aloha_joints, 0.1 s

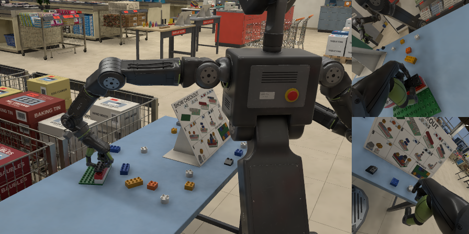R joints 1 40 -31 136 32 -72 6, 310 -118 99, 0 0 -100, 71 71 0, 26, tips 16 18 106, 16 76 108, 6 43 74, -10 40 67, -21 39 60. L joints -3 93 -56 61 149 -77 -158, 134 605 60, -4 0 -100, 19 98 0, 16, tips 18 -25 107, 18 -66 108, 6 -45 62, -10 -43 56, -22 -42 50. Torso joints 467. Base. Camera -1139 473 748, 93 -12 -35, -12 -99 2
[-0.058, 1.615, -0.986, 1.073, 2.592, -1.345, -2.752, 0.17, 0.018, -0.025, 0.107, 0.018, -0.066, 0.108, 0.006, -0.045, 0.062, -0.010, -0.043, 0.056, -0.022, -0.042, 0.050, 0.014, 0.705, -0.546, 2.367, 0.565, -1.251, 0.112, 0.27, 0.016, 0.018, 0.106, 0.016, 0.076, 0.108, 0.006, 0.043, 0.074, -0.010, 0.040, 0.067, -0.021, 0.039, 0.060, 0.467, 0.000, 0.000, 0.000]

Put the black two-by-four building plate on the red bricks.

[-0.023, 1.560, -0.930, 1.036, 2.450, -1.411, -2.623, 0.01, 0.018, -0.036, 0.102, 0.020, -0.052, 0.101, 0.006, -0.045, 0.063, -0.010, -0.044, 0.055, -0.021, -0.042, 0.050, 0.014, 0.705, -0.546, 2.367, 0.565, -1.251, 0.112, 0.28, 0.017, 0.018, 0.106, 0.016, 0.076, 0.108, 0.006, 0.043, 0.074, -0.010, 0.040, 0.066, -0.022, 0.039, 0.059, 0.467, 0.000, 0.000, 0.000]
